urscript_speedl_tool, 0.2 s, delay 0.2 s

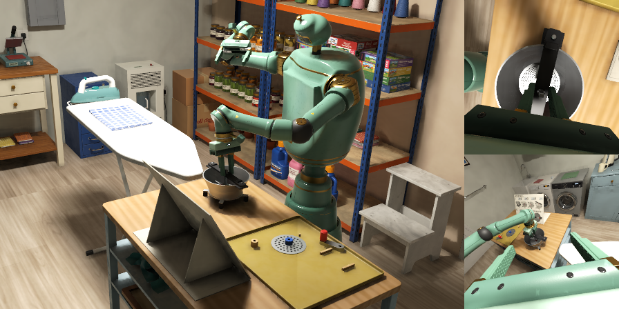R 14 515 2202, -28 46 -84, -93 7 35, 110. L 16 851 1834, 12 97 -19, -83 -1 -56, 27. Base. Camera 967, 2 39 92, 100 -4 0

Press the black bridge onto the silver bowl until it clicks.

speedl(in_tool([0.000, 0.000, 0.000, 0.00, 0.00, 0.00]), a=5) # right
rq_move(0) # right
speedl(in_tool([0.000, 0.002, 0.000, 0.02, 0.00, 0.01]), a=5) # left
rq_move(153) # left
set_base([0.000, 0.000, 0.00])
